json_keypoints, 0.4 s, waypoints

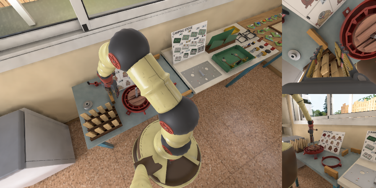R 520 204 890, 0 -1 -100, -56 -83 1, 45. Base. Camera 37 170 1706, 44 -18 -88, -38 -93 0
{"arm": {"points": [520.6, 204.8, 1009.8, 538.5, 231.2, 889.5, 501.6, 177.2, 890.0]}, "base": [0.0, 0.0, 0.000]}

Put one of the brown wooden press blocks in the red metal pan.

{"arm": {"points": [524.2, 231.5, 983.4, 524.7, 264.3, 863.5, 523.0, 198.8, 863.4]}}
